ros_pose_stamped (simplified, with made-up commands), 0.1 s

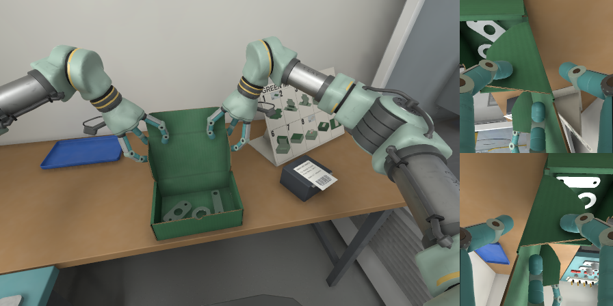R 624 -86 208, 10 37 -92, -89 45 9, 58, tips 0 -37 146, 33 19 147, -32 17 146. L 618 118 208, 13 -37 -92, 85 52 -9, 59, tips 0 37 147, 33 -19 147, -33 -16 146. Base. Camera 113 -14 565, 77 -13 -63, -17 -99 0
right_pose: {position: {x: 0.6237, y: -0.0859, z: 0.2078}, orientation: {x: -0.505, y: 0.841, z: 0.137, w: 0.140}}
right_gripper: {position: 0.0584}
right_thumb: {thumb_x: 0.0000, thumb_y: -0.0371, thumb_z: 0.1464}
right_index: {index_x: 0.0332, index_y: 0.0192, index_z: 0.1466}
right_middle: {middle_x: -0.0318, middle_y: 0.0172, middle_z: 0.1464}
left_pose: {position: {x: 0.6178, y: 0.1180, z: 0.2079}, orientation: {x: 0.474, y: 0.858, z: -0.132, w: 0.147}}
left_gripper: {position: 0.0588}
left_thumb: {thumb_x: 0.0000, thumb_y: 0.0369, thumb_z: 0.1465}
left_index: {index_x: 0.0334, index_y: -0.0191, index_z: 0.1469}
left_middle: {middle_x: -0.0332, middle_y: -0.0159, middle_z: 0.1464}
base: {forward: 0.0000, left: 0.0000, turn_left: 0.000}

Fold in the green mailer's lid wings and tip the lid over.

right_pose: {position: {x: 0.6201, y: -0.0778, z: 0.2089}, orientation: {x: -0.554, y: 0.809, z: 0.130, w: 0.151}}
right_gripper: {position: 0.0579}
right_thumb: {thumb_x: 0.0000, thumb_y: -0.0366, thumb_z: 0.1464}
right_index: {index_x: 0.0299, index_y: 0.0211, index_z: 0.1461}
right_middle: {middle_x: -0.0320, middle_y: 0.0183, middle_z: 0.1464}
left_pose: {position: {x: 0.6153, y: 0.1094, z: 0.2092}, orientation: {x: 0.524, y: 0.828, z: -0.124, w: 0.156}}
left_gripper: {position: 0.0590}
left_index: {index_x: 0.0309, index_y: -0.0219, index_z: 0.1466}
left_middle: {middle_x: -0.0327, middle_y: -0.0179, middle_z: 0.1464}
base: {forward: 0.0000, left: -0.0001, turn_left: 0.001}
